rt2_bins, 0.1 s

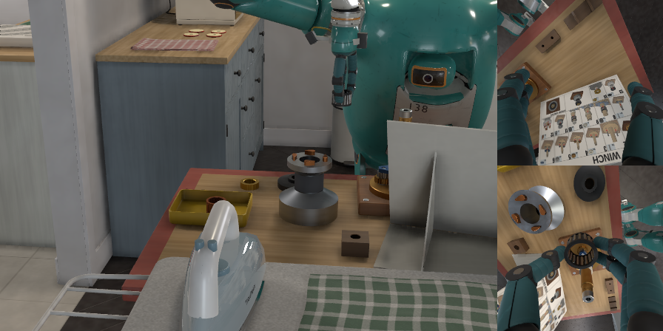R 368 -278 236, 0 0 -100, -93 36 0, 34, tips 0 -26 145, 12 25 146, -12 25 146. L 479 151 302, 0 0 -100, 75 67 0, 126, tips 0 75 145, 12 -74 147, -12 -74 147. Camera 1777 -532 610, -93 4 -35, 4 100 0

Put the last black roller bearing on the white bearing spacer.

0 132 141 132 128 128 128 217 128 128 128 128 128 128 128 128 128 128 128 128 128 128 128 0 128 128 128 128 128 128 128 128 128
